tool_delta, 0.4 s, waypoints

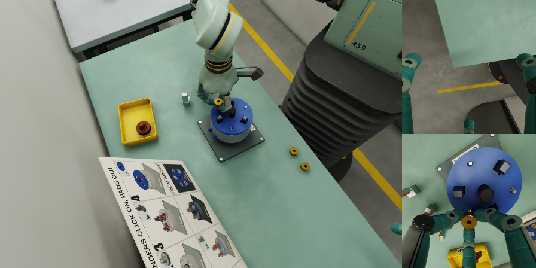R 14 549 362, 0 100 0, -55 0 -84, 18, tips 0 -17 147, 15 9 146, -14 8 146. L 386 472 -29, 0 100 0, -73 0 69, 142, tips 0 82 147, 71 -41 147, -71 -41 147. Base. Camera 689, -6 90 43, 100 6 0

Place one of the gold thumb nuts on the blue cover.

R500502504498498500485t500511495i486492492m512491493 B500500500
